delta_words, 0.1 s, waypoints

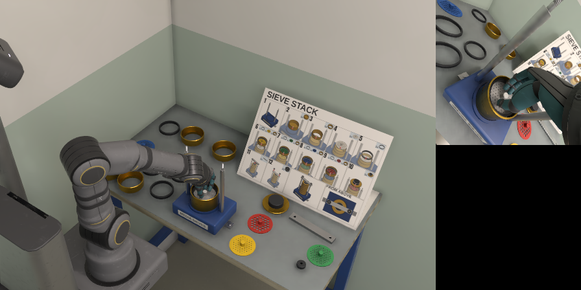R -27 1112 1081, 0 100 0, 42 0 91, 22, tips 13 22 104, 18 57 105, 3 57 105. Base. Camera 1207, 1 65 76, 100 -1 0

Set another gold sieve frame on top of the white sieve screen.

R up 8 tipaway 0 close 1t500499500i500499500m500500500 B500500500
